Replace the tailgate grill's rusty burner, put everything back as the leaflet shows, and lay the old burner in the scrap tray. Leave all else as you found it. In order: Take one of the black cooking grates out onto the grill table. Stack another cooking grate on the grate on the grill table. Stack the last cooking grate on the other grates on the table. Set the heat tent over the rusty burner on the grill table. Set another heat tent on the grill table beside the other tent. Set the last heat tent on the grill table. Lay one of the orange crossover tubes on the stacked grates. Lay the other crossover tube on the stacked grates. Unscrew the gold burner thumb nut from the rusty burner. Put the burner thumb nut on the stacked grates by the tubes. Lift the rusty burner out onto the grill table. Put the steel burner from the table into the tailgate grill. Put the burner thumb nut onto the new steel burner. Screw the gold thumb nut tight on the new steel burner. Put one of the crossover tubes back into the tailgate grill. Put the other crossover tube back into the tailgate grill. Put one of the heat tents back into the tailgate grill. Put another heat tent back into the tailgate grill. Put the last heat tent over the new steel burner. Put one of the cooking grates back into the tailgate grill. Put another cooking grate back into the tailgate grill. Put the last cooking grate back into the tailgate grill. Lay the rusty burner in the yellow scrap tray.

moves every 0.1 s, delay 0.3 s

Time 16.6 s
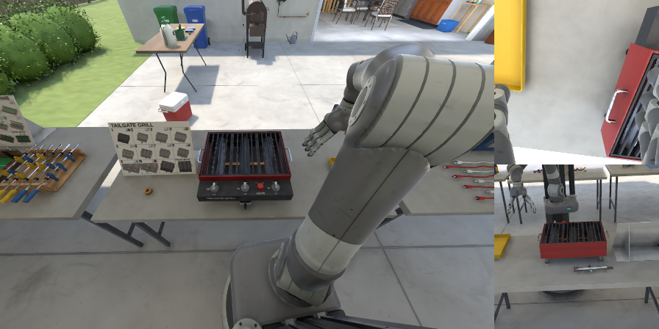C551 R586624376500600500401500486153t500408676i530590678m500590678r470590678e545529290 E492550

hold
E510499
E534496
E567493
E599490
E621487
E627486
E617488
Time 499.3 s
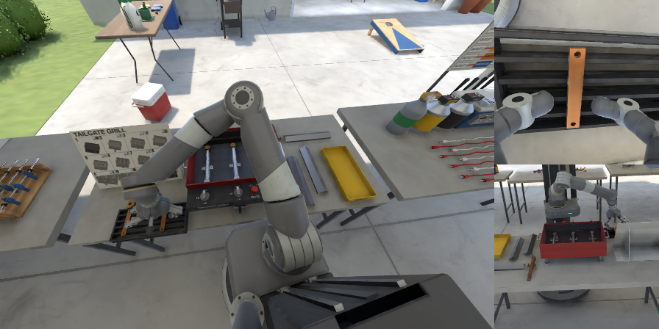C556 R407682306483599498402483487037t500466659i530625657m500526660r470621660e498573348 E485555

R500501500t500503500i500500501m500499499r500504497
R500503499t500506498i500497503m500497499r500502498
R500505499t500505499i500501499m500504502r500504496
R501506500
R501506501
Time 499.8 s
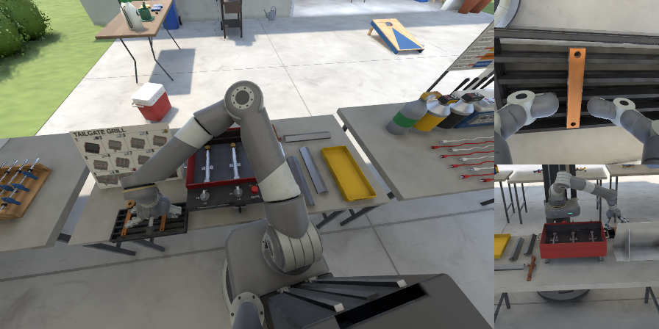C556 R407682306483599498402483487029t500469659i530624658m500521658r470622660e498573348 E485555

R500506501i500502498e499507503
R500505500
hold
R500500500
Ri500503497
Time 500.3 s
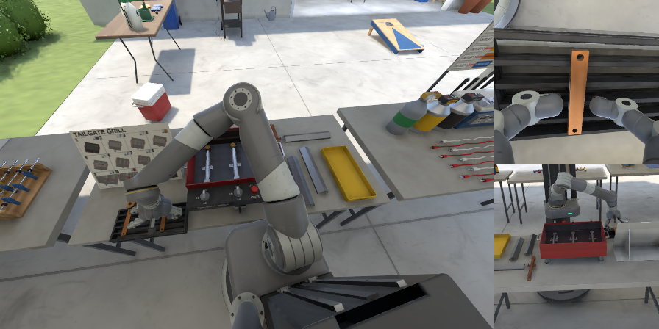C556 R407685306483599498402483487028t500473658i530623659m500524660r470625657e497575349 E485555

hold
Rt500505499i500502498m500495500
hold
Rm500495500
Rt500503500m500495500
Rt500503500m500495500
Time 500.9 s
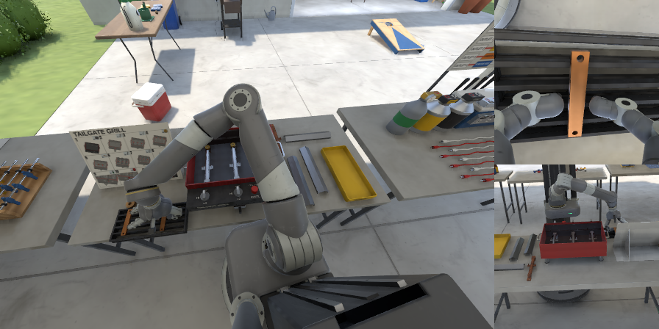C556 R407686306483599498402483487022t500476658i530622660m500521660r470625657e497575349 E485555

Rt500503500m500495500
Rt500504500m500495500
Rt500504500m500495500
Rt500504500m500495500
Rt500501499m500497498r500499501
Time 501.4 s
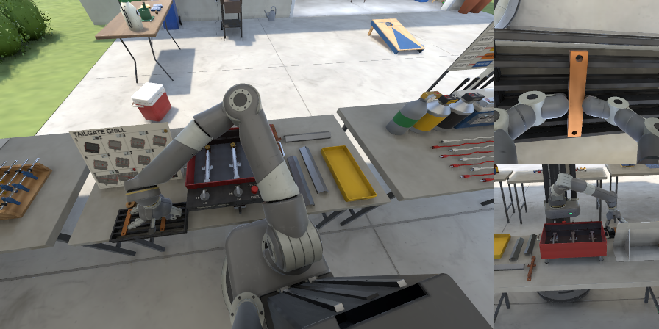C556 R407686306483599498402483487012t500480658i530622660m500515660r470625657e497575349 E485555

Rt500503497i500499501m500493495r500494505
R500501500t500505496i500495504m500490493r500493506
Ri500492507r500492506
Rt500506497i500491507m500489494r500492506
Ri500492506r500492506
Ri500494504r500492505
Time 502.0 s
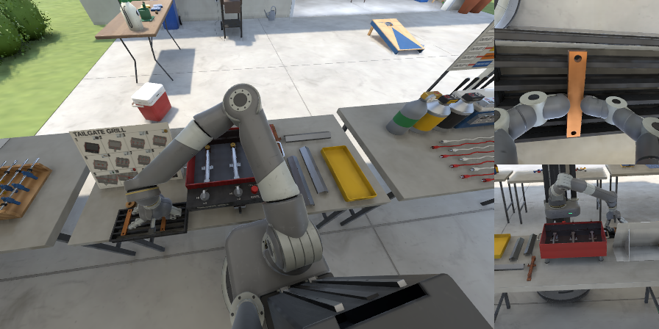C556 R407686306483599498402483487011t500481658i530617663m500514661r470618662e497575349 E485555

Rr500492505
R500499500r500492505
R500498500i500502499r500492505
R500495500i500503498r500492505
R500492500r500491504
